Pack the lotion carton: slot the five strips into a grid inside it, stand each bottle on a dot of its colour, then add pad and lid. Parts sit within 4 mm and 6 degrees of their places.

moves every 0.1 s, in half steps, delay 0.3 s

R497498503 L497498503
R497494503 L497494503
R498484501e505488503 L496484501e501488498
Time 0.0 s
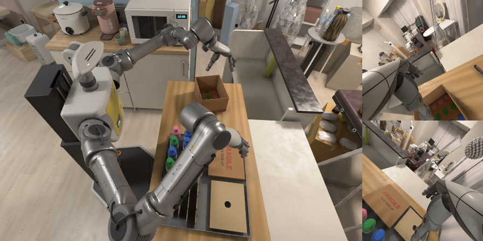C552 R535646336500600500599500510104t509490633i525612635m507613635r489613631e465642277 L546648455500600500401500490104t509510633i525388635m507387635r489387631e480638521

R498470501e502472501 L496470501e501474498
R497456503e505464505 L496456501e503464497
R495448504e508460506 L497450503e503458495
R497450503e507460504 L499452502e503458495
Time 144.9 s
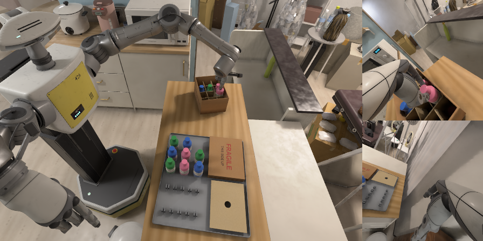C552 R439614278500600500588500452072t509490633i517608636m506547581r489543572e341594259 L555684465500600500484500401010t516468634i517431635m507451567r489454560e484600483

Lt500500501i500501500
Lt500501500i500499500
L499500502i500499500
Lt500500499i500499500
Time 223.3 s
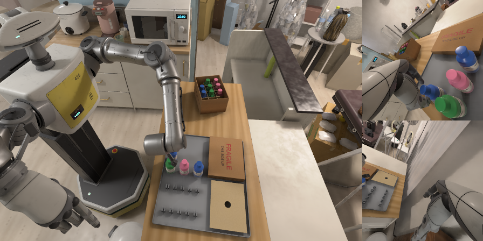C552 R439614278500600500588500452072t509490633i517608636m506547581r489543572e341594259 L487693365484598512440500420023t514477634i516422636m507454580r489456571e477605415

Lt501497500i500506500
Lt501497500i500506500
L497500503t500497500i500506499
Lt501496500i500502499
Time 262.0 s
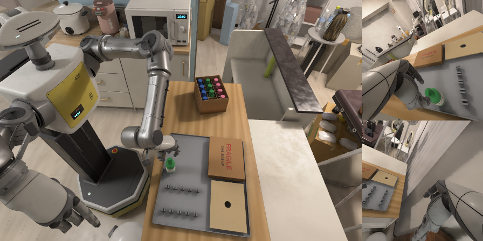C552 R439614278500600500588500452072t509490633i517608636m506547581r489543572e341593259 L485686350500600500410500456023t514477634i516421636m507453580r489456572e474595414

L497528505
L497524505
L499516502
L499508502498500501500
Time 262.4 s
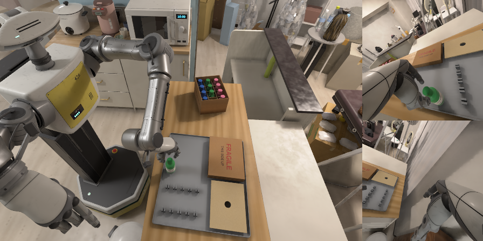C552 R439614278500600500588500452072t509490633i517608636m506547581r489543572e341593259 L485690350500600500410500456023t514477634i516421636m507453580r489456572e474597413

hold
hold
Lt500498500i500503500
Lt501495500i500506500
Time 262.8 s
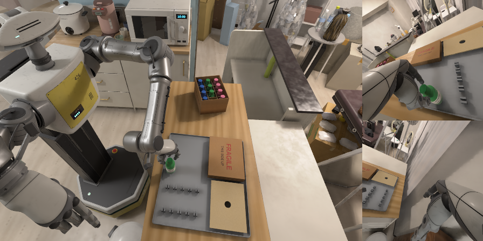C552 R439614278500600500588500452072t509490633i517608636m506547581r489543572e341593259 L485693350500600500410500456023t514477634i516421636m507453580r489456572e475600413

Lt501495500i500506500
Lt501494500i500506500
Lt501495500i500507500
Lt501495500i500506500
Lt501495500i501507500
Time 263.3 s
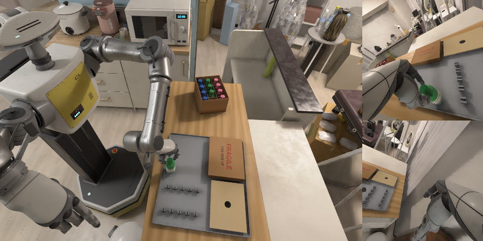C552 R439614278500600500588500452072t509490633i517608636m506547581r489543572e341593259 L485693350500600500410500456017t515473635i516426636m507453580r489456572e475600413

Lt500497499i500505499
Lt500492498i501510497m500500498r500500498
Lt501487496i502515495m500500496r500500497
Lt501484495i502515495r500500497
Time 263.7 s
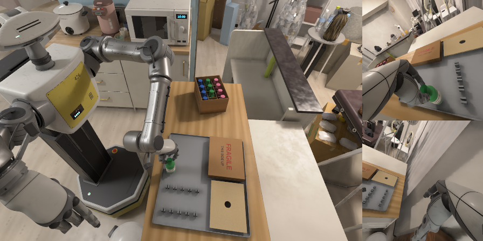C552 R439614278500600500588500452072t509490633i517608636m506547581r489543572e341593259 L485693350500600500410500456011t515469635i516430636m507453580r489456572e475600413

Lt502483495i503515495m500500497r500500497
Lt502483495m500500497r500500497
Lt501484496m500500497r500500497
Lt502484496i502516495m500500497r500500497
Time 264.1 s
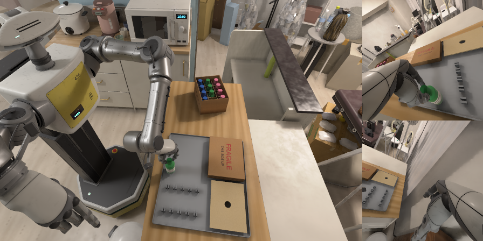C552 R439614278500600500588500452072t509490633i517608636m506547581r489543572e341594259 L485693350500600500410500456010t515469635i516432636m507453578r489456569e475600413

Lt501484496m500500497r500499497
Lt501484495m500500497r500499497
Lt502484495m500500497r500499497
L499496504t502484495m500500497
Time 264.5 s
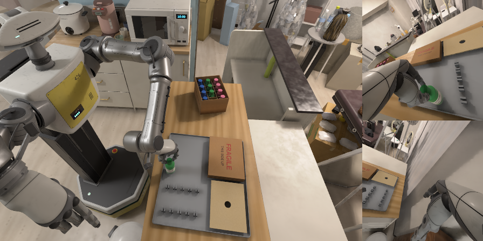C552 R439614278500600500588500452072t509490633i517608636m506547581r489543572e341593259 L485693350500600500410500456009t515468634i517432636m507452574r489456565e475600413

Lt502484496m500499497r500499498
Lt502484496
Lt502484496r500498499
Lt502484495
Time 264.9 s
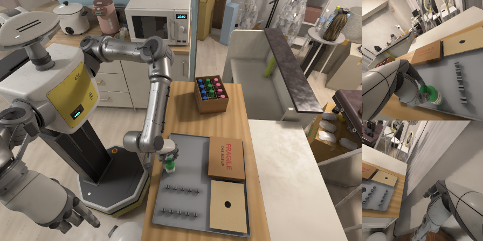C552 R439614278500600500588500452072t509490633i517608636m506547581r489543572e341594259 L485693350500600500410500456009t516468634i517432636m507452570r489455562e475600413

L499490502t502484495
L499478502
L499454502
L497426503
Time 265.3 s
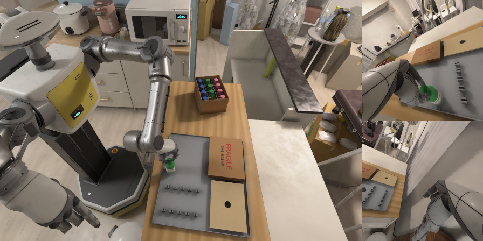C552 R439614278500600500588500452072t509490633i517608636m506547581r489543572e341593259 L485693350500600500410500456010t515468634i517432636m507451568r489453560e475600413

L499406504
L500396506
L510400520
L523416545
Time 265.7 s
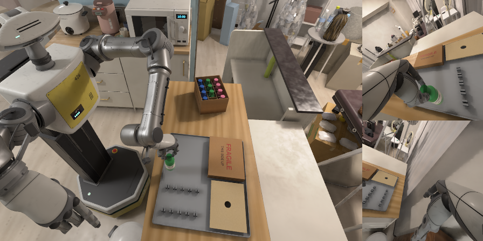C552 R439614278500600500588500452072t509490633i517608636m506547581r489543572e341593259 L485684350500600499410500456010t516468634i517432636m507451568r489453560e474594415

L537444571
L548472586
L552492595
L552498595e513492584
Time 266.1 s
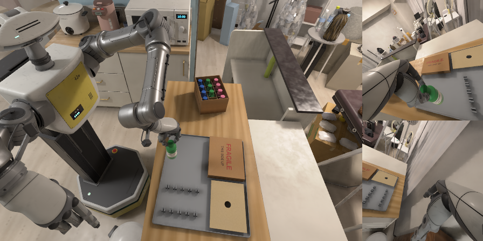C552 R439614278500600500588500452072t509490633i517608636m506547581r489543572e341593259 L488662357500600499410500456010t516468634i517432636m507451568r489453560e473582425

L552500595
L550498594
L550498596
L550498596
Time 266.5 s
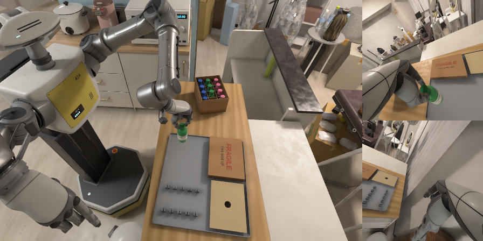C552 R439614279500600500588500452072t509490633i517608636m506547581r489543572e341594259 L501660377500600499410499456010t516468634i517432636m507451568r489453560e477578444

L552498595
L552500595
L552500595
L550498594e485508573
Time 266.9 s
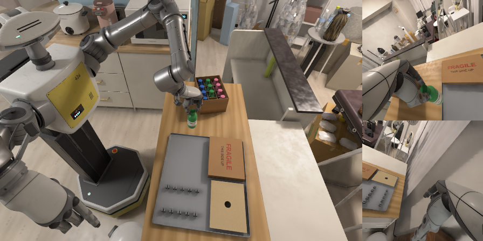C552 R439614278500600500588500452072t509490633i517608636m506547581r489543572e341594259 L512660397500600499410499456010t516468634i517432636m507451568r489453560e478579465

L550498596e484508567
L552498595e483512565
L552498595
L552498595
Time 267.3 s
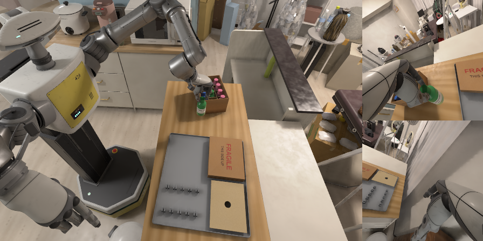C552 R439614278500600500588500452072t509490633i517608636m506547581r489543572e341594259 L524661417499600499410499456010t516468634i517432636m507451568r489453560e476581483

L549498592
L546500587
L537498571
L524498547
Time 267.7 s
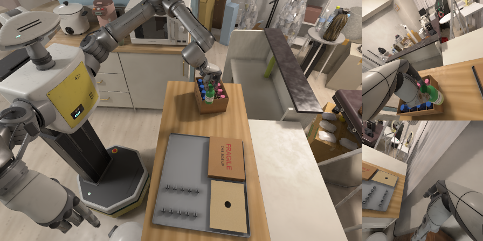C552 R439614278500600500588500452072t509490633i517608636m506547581r489543572e341594259 L536661438499600499410499456010t516468634i517432636m507451568r489453560e472583498

L511498524
L503496510
L499496502
hold
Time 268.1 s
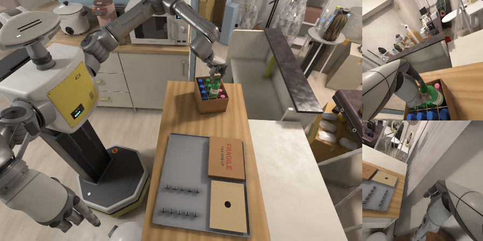C552 R439614279500600500588500452072t509490633i517608636m506547581r489543572e341594259 L544661451499600499410499456010t516468634i517432636m507451568r489453560e469587506

hold
hold
hold
L498498499
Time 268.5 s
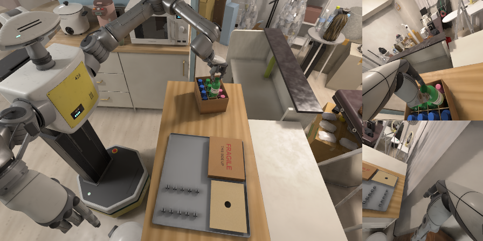C552 R439614279500600500588500452072t509490633i517608636m506547581r489543572e341594259 L544661451500600499410499456010t516468634i517432636m507451568r489453560e468587507

hold
hold
hold
L500510500
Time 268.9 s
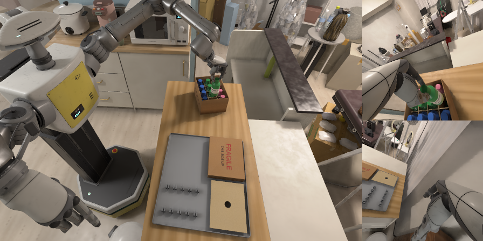C552 R439614279500600500588500452072t509490633i517608636m506547581r489543572e341594259 L544661451500600499410499456010t516468634i517432636m507451568r489453560e468587507

L502524499
L502542499e515512485
L500556500
L498556501
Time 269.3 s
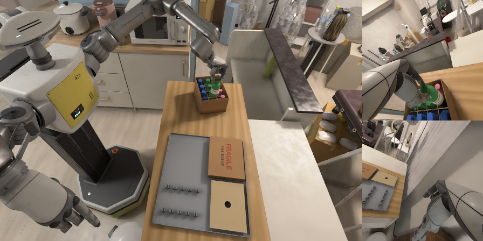C552 R439614279500600500588500452072t509490633i517608636m506547581r489543572e341594259 L544662451500600500410499456010t516468634i517432636m507451568r489453560e469587507

L497554503
L496562501
L496572501
L498566501
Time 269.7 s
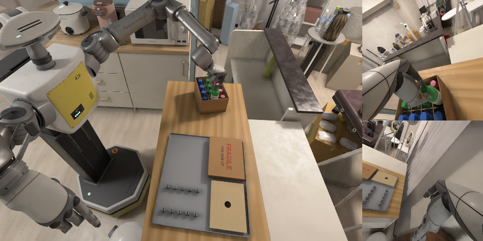C552 R439614278500600500588500452072t509490633i517608636m506547581r489543572e341594259 L545675451499600500410499456010t516468634i517432636m507451568r489453560e472591505

L499552502
L498536501
L496522501t502488497i501512497
Lt501496499i500504499
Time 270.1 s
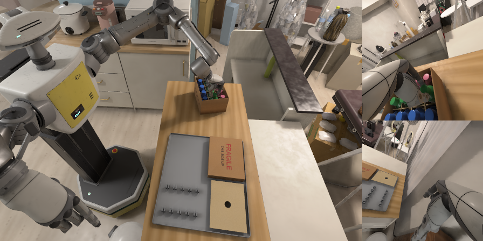C552 R439614279500600500588500452072t509490633i517608636m506547581r489543572e341594259 L545690451499600500410499456010t516468634i517432636m507451568r489453560e475597502

L499500502t500501500i500499500
hold
Lt500501500i500499500
Lt500501500
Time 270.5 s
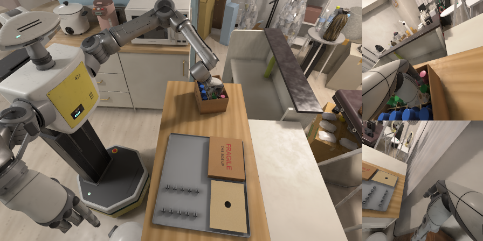C552 R439614279500600500588500452072t509490633i517608636m506547581r489543572e341594259 L545694450500600499410499456010t515468634i516431636m507451568r489453560e477600502

Lt500503500i500497500
Lt499504500i500495500m500501503r500501503
L496498501i500496500m500502505r500503506
Lt500501500m500502508r500503507
Lt500499500m500501508r500502507
